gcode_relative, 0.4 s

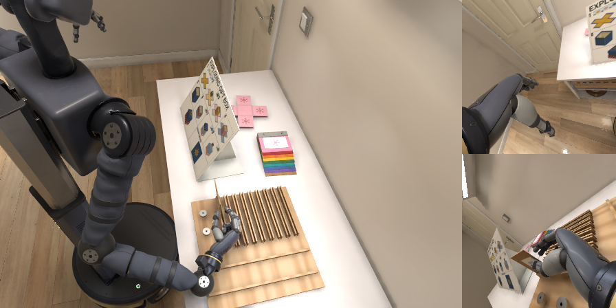R 208 -432 101, 58 82 0, 81 -57 13, 16, tips 15 32 124, 23 62 126, 6 62 125, -10 40 66, -21 39 59. L 317 374 342, 0 0 -100, -100 0 0, 96, tips 15 12 123, 21 -106 124, 4 -106 125, -13 -107 122, -28 -104 102. Base. Camera -168 -729 1002, 50 38 -78, 66 -75 6

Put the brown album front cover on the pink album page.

T1 G91 G1 X9.2 Y11.6 Z0.0 A0.0 B0.0 C0.0 S15.9
